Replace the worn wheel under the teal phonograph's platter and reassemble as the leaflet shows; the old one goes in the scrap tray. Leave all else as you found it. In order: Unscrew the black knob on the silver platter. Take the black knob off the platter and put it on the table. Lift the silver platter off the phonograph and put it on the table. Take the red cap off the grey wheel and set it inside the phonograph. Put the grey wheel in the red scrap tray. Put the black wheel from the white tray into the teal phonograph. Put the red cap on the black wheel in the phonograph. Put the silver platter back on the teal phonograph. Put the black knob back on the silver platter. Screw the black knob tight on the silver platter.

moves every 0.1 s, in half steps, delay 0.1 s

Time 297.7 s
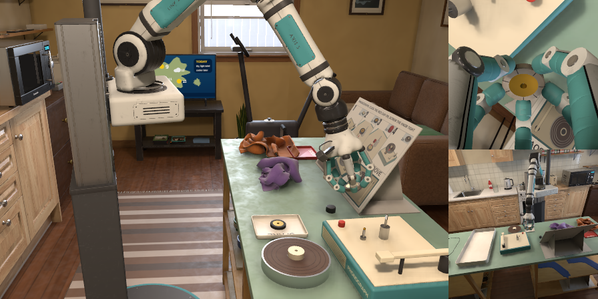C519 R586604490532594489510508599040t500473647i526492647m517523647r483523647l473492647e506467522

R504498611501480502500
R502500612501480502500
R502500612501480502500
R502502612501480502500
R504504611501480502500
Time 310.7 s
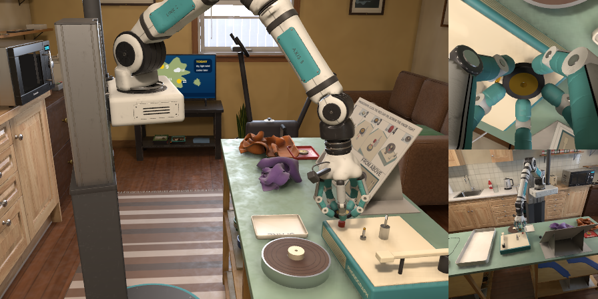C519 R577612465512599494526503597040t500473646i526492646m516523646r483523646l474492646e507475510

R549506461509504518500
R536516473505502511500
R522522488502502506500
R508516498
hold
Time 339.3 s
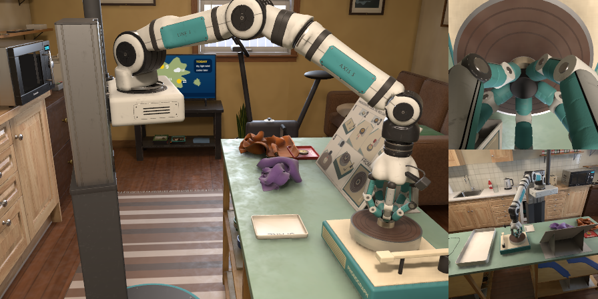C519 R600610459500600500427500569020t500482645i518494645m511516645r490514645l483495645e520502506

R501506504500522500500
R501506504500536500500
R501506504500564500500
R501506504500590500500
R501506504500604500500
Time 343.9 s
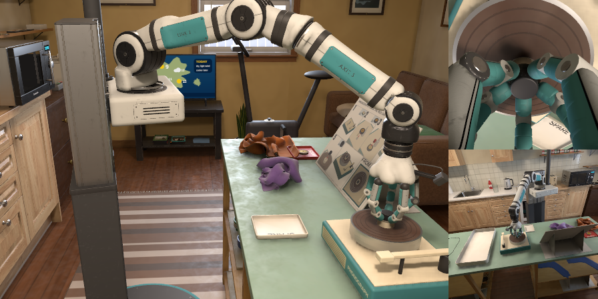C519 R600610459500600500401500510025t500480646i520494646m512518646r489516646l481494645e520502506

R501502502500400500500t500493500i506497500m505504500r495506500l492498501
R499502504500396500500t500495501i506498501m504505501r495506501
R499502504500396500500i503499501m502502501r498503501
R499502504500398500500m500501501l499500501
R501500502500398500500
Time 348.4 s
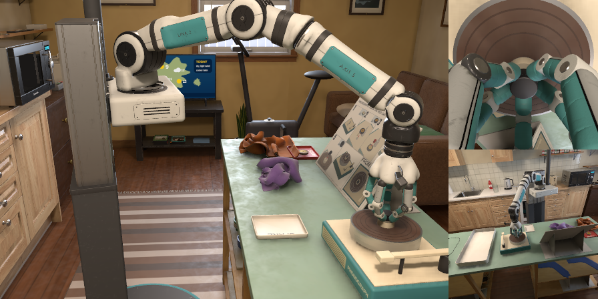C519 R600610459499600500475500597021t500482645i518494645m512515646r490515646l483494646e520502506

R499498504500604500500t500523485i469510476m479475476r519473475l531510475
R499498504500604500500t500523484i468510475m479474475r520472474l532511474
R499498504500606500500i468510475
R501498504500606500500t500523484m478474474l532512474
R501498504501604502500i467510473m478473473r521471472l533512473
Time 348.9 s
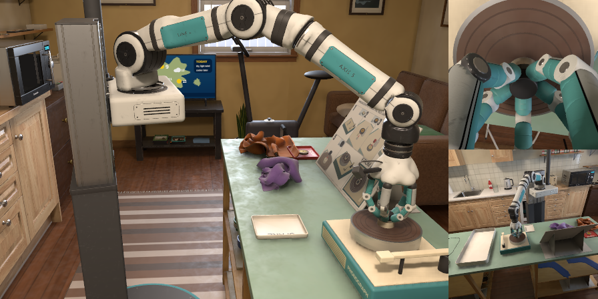C519 R600610458500600501567499575020t500482645i517494645m512514645r490514645l483494645e520501506

R501498504501604502500t500524483m477473473
R501498504498604501500
R499498504498604501500
R501498504500606500500
R501498504500606500500
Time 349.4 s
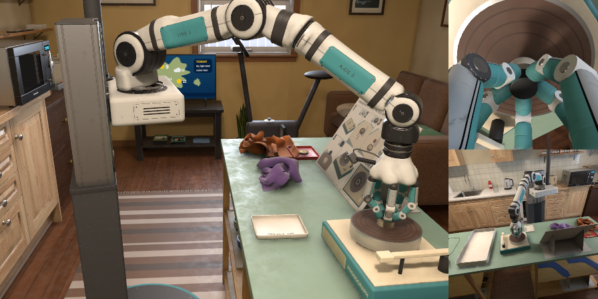C519 R600610458500600500599500487020t500482645i517494645m512514645r490514645l483494645e520502506

R501498504500604500500
R501498504500604500500
R501498504500604500500
R501498504500604500500
R501498504500606500500i466510473m476473472l533513472
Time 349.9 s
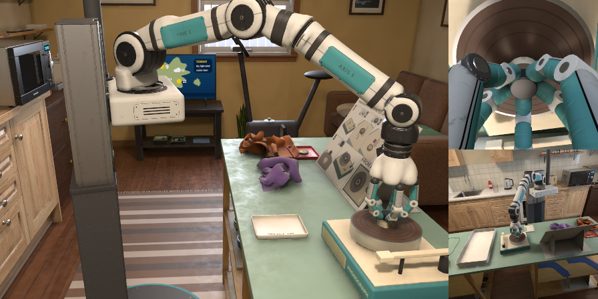C519 R600610459500600500545500411020t500482645i517495645m512514645r490514645l483494645e520501506

R501498504500606500500r521471471
R501498504500604500500
R501498504500604500500l533514472
R501498504500604500500
R501498504500604500500
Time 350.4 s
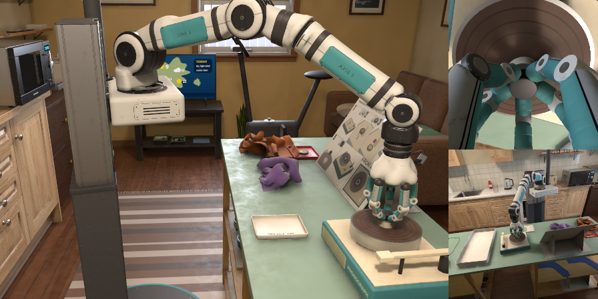C519 R600610459500600500450500413020t500483645i517495645m511514645r490514645l483494645e520502506

R501498504500606500500
R501498504500606500500
R501498504500604500500
R501498504498604501500
R501498504498592501500
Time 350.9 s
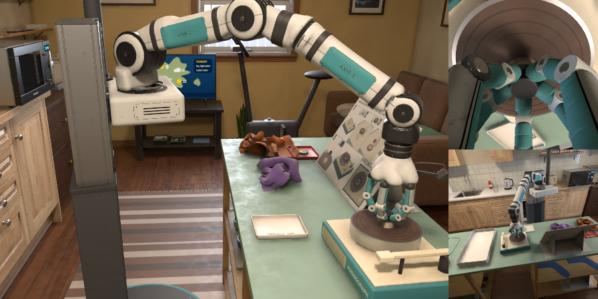C519 R600610459500600500400500493020t500483645i517495645m512514645r490514645l483494645e520502506

R501498504499552498500
R499498502499518498500m475473471r521470470
hold
hold
hold
hold
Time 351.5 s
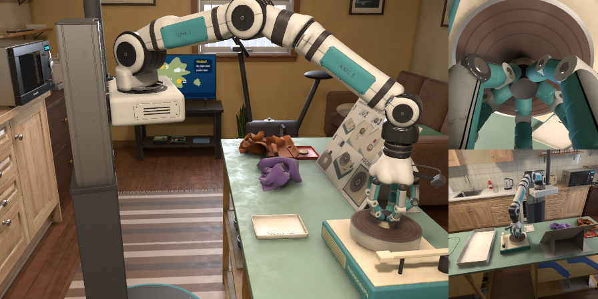C519 R600610459500600500403500526020t500483645i517495645m511514645r490514645l483494645e520502506

R499496502
R497494503
hold
hold
R497500505
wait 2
Ri466509473m474474472l533515472
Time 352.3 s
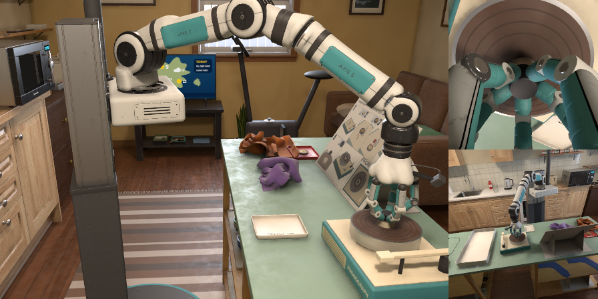C519 R600610459500600500403500526019t500482645i517495645m511514645r490514645l483494645e520501506

Rt500521486i470508478m477477477r519473476l529513477
R497498503500498500500t500509495i486504493m489489492r509488492l514506492
R497496503t500499500i500501500m500499500r501500500l501500500
R499494502500496500500i501500500m501500500r500501500l500499500
Rt500500499m501501499l500500499
R499498502498490501500t500501499i500500499m500500499r500500499l500501499
R499500504498480501500t500499499i501500499m501501499r500501499l499500499
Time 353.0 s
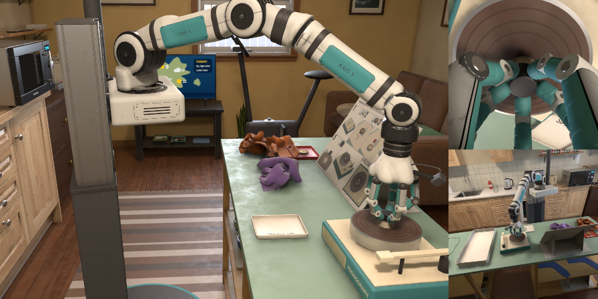C519 R600610459501600500403500524025t500479646i520494646m513516646r488516647l480493646e519501506

R499502504501450502500t500495500i505498500m503505500r497505499l495499499
R499502504501418502500t500493500i507498500m504507500r496507499l493499499
R499502504500402500500t500493501i506498501m503505501r496506500l494499500
R499502504500398500500t500497501r498503501l497499501
R499504504500398500500l499500501
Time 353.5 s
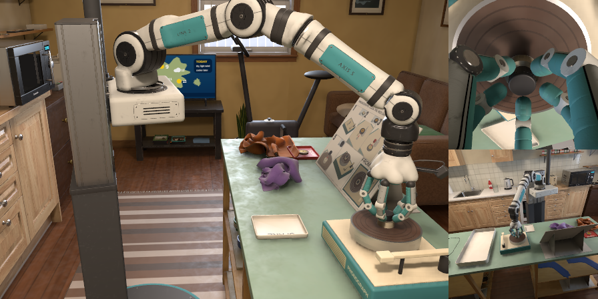C519 R599609458500600500405500469038t500473646i525492646m516521645r484522645l474492645e519501506

R501504504500398500500m500501501
R501502504500396500500
R499502502500396500500
R499502502500398500500
R501502504500398500500
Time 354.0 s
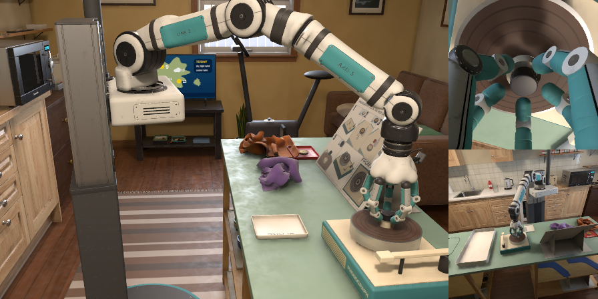C519 R599609459500600500472500404040t500472646i526492646m517523647r484523646l473491646e519501506

R501502504500398500500
R501502504500398500500
R499502504500398500500
R499502504500396500500
R501500502498396501500
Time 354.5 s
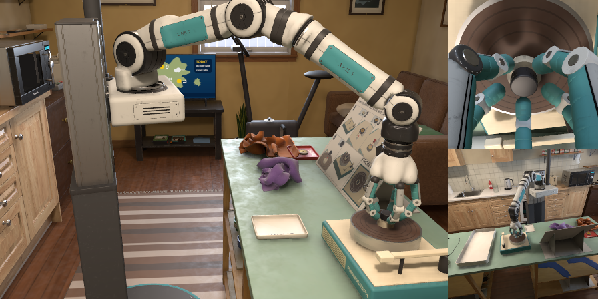C519 R599609459500600501562500422040t500472646i526492646m516523647r484523646l473491646e519501506

R501502502498396501500
R499502504500394500500
R499502504500394500500
R501502504500396500500
R501502504500398500500
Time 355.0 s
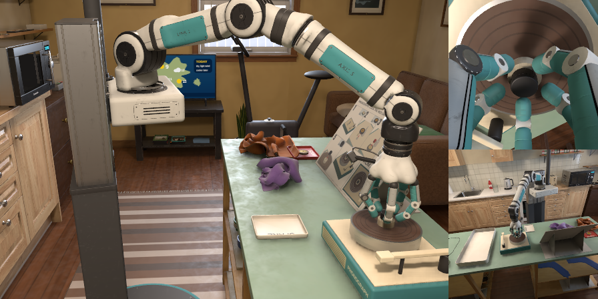C519 R599609458500600500600500509040t500472646i526492646m516523647r484523646l473492646e519501506

R501502504500398500500
R499502504500398500500
R499502504498396501500
R499502504498396501500
R501502504500398500500
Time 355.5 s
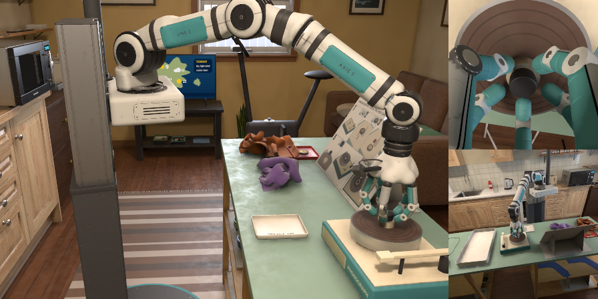C519 R599609458500600500550500587040t500472646i526492646m516523647r484523646l473492646e519501506

R501502504500398500500
R499502502500398500500
R499502504500398500500
R499502504500398500500
R501502504500414500500
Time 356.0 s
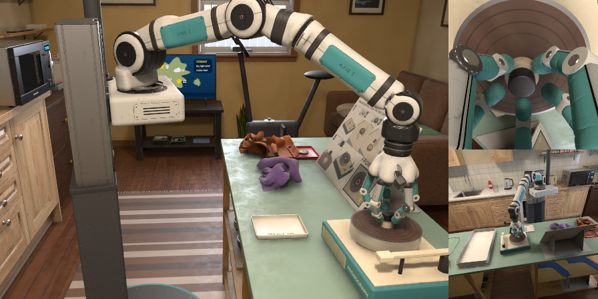C519 R599609458500600500457500591040t500472646i526492646m516523647r484523646l473492646e519501506

R501502504500446500500
R499502504500474500500
hold
hold
hold
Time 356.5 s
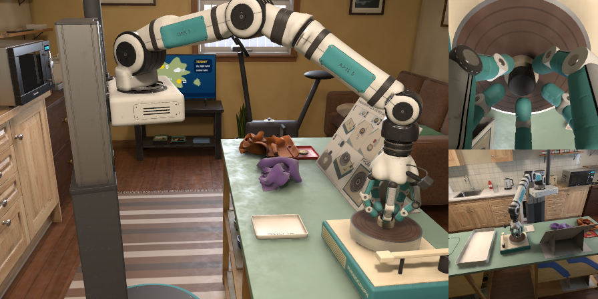C519 R599609459500600500422500562040t500472646i526492646m516523647r484523646l473492646e519501506

hold
hold
R501504504
R501506504
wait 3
Rt500503500i498501500m498497500r502498500l503501500
R501502504500502500500t500507500i494502500m496494500r504495500l506502500
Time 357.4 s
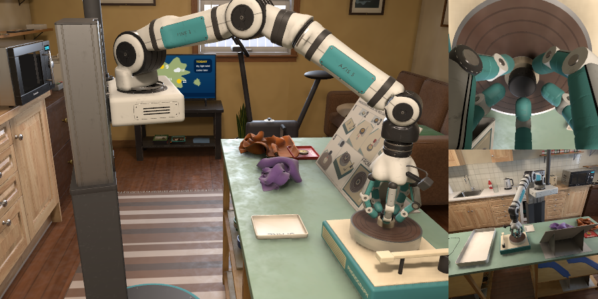C519 R599610459500600500422500563040t500472646i526492646m516523647r484523646l473492646e520501506

R501502504500504500500t500510500i491503500m494491500r506492500l509503500
R499502504498506501500t500505500i494502500m497495499r503496500l504501500
R499502504498512501500t500505500i495501500m497495499r503496500l505501500
R499502504500524500500t500505497i495501497m496495496r503495497l506502497
R499502504500556500500t500514492i482506489m488485489r511484489l518506489
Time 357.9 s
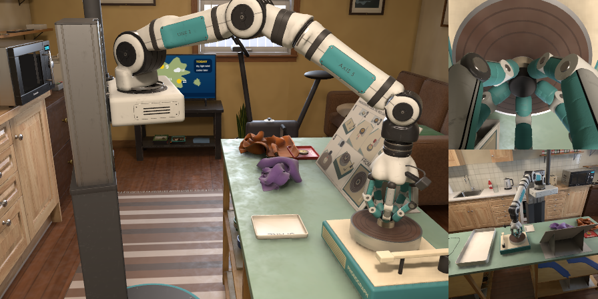C519 R600610459500600500427500569025t500479647i520493647m512516647r488517647l480494647e520501506

R499502504500586500500t500518490i478508486m485481486r513480486l522507486
R501500504500602500500t500518489i478509485m485481485r514480485l523507485
R499498504500604500500t500522486i473511480m483476480r517476480l528508480
R499498504500604500500t500525483i469512475m480473475r520472474l532509475
R499498504500604500500l533509475
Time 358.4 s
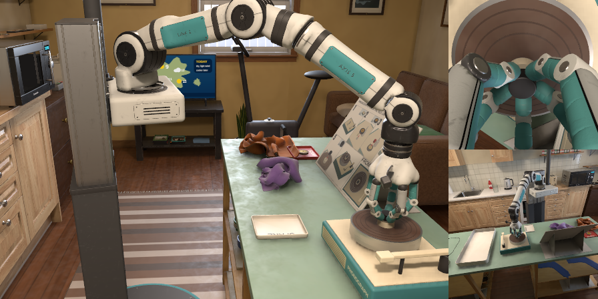C519 R600610459500600500502500600020t500482646i517494645m510514645r489515645l482495645e520501506

R499498504501606502500t500525483m480473475r520471474
R499498504501606502500i469512476m480472475l533509474
R499498504498604501500
R499498502498604501500
R499498502500604500500
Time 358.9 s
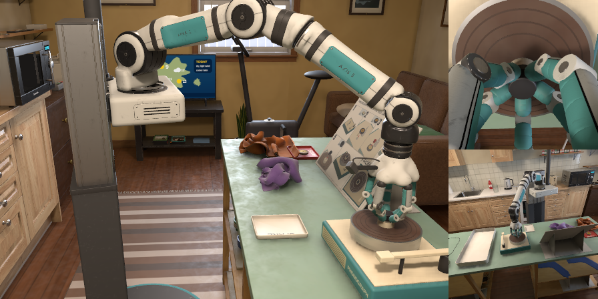C519 R600610459500600500584500554020t500482645i517493645m510514645r489515645l482495645e520501506

R499498502500606500500
R499498504501606502500
R499498504501604502500i470513475l533508474
R499498504500604500500
R497498505500604500500
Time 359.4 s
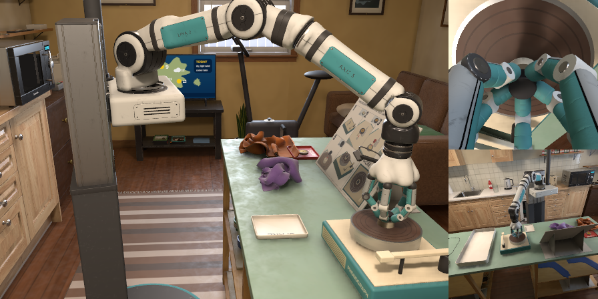C519 R600610459500600500592500461020t500482645i517494645m510514645r489515645l482495645e520502506

R497498505501604502500
R499498504501604502500
R497498505500606500500
R497498505500606500500
R499498504501604502500i470514476m480472474l533507475
